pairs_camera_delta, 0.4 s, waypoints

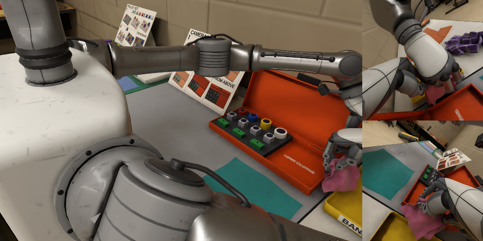R 417 128 671, 0 83 56, -60 -45 66, 0, tips 19 54 131, 28 64 136, 3 52 131, -11 46 60. L 479 78 689, 0 83 56, -59 -45 67, 0, tips 18 -48 133, 29 -59 137, 5 -38 127, -11 -47 60. Base. Camera 585, 0 -83 -56

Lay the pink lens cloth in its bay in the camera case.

R: position x=-55 y=-12 z=+91 rotation rx=+0.0 ry=+0.1 rz=+0.0 thumb thumb_x=+3 thumb_y=+26 thumb_z=-17 index index_x=-6 index_y=-23 index_z=-10 middle middle_x=+3 middle_y=-8 middle_z=-6 ring ring_x=+0 ring_y=-1 ring_z=+1 | L: position x=-58 y=-7 z=+104 grip=+1 thumb thumb_x=+4 thumb_y=-34 thumb_z=-20 index index_x=-10 index_y=+26 index_z=-12 middle middle_x=+0 middle_y=+3 middle_z=-2 ring ring_x=+0 ring_y=+0 ring_z=+0 | base forward=+0 left=+0 turn_left=+0.0
